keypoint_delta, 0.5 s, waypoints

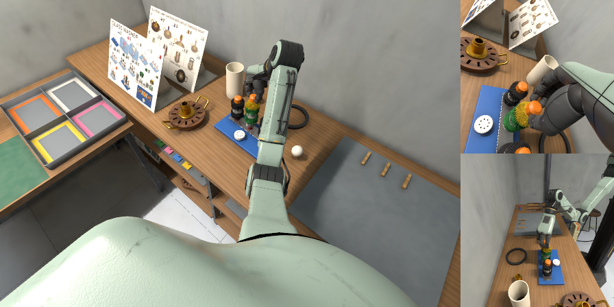R 92 557 647, 0 100 0, -32 0 95, 23, tips 16 36 148, 31 78 150, 8 78 149, -13 49 77. Base. Camera 767, 0 82 57, 100 0 0

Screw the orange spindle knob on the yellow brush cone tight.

R500500501475500524525500476t510520495i498487496m500491498r500501494 B500500499
